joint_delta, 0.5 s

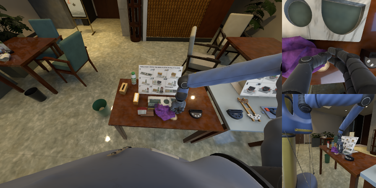R joints 91 44 -127 122 -66 -20 -107, 549 -294 787, 1 -14 -99, 3 -99 14, 0, tips 0 -3 174, 15 6 176, -15 6 176. Torso joints 779. Base. Camera 130 -1 1586, 59 5 -80, 8 -100 0

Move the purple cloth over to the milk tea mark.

R487502511495495494496512t500485503i500511502m500511502 T502 B500500500
